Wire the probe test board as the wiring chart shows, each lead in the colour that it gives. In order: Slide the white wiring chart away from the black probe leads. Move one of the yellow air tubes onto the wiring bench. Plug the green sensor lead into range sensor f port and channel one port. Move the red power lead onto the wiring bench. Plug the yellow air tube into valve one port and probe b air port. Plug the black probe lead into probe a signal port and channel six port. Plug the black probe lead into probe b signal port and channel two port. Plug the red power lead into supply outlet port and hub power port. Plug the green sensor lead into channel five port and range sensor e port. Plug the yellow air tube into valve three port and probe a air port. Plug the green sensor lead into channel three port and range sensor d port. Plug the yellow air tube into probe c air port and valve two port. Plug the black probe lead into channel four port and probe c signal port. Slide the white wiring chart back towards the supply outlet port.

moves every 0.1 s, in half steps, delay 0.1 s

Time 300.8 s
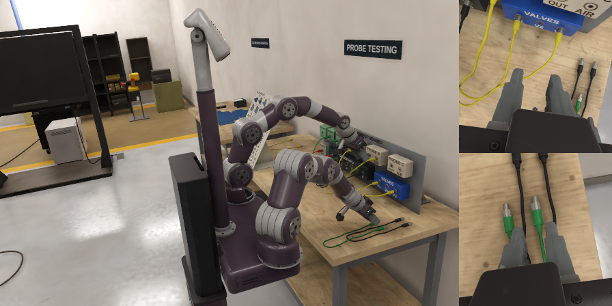C521 R630704547561577520532500405018e560616494 L631652591551584521539500408028e542578556

R530522507500498498500
R524522505
R514518501
R504512500
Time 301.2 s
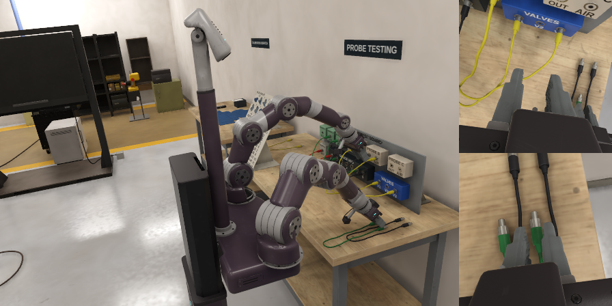C521 R637710548561577520532499405018e565622496 L632652591551584521539500408028e542578556

R500510500502500500500
R500510500
R498510498
R498508498
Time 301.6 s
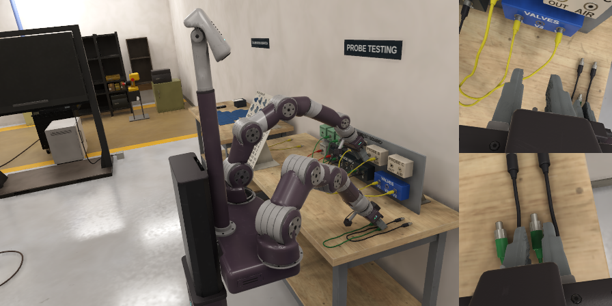C521 R637713549561577521532500405018e566625497 L632652591551584521539500408028e542578556

R498506498
R498504498
R498504498
hold
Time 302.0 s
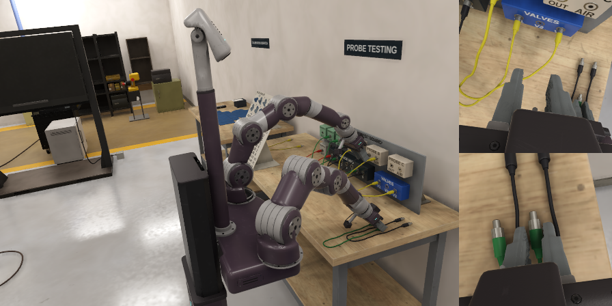C521 R637714549561576521532500405018e566627497 L632652591551584521539500408028e542578556

hold
hold
R500500498500500500482
hold
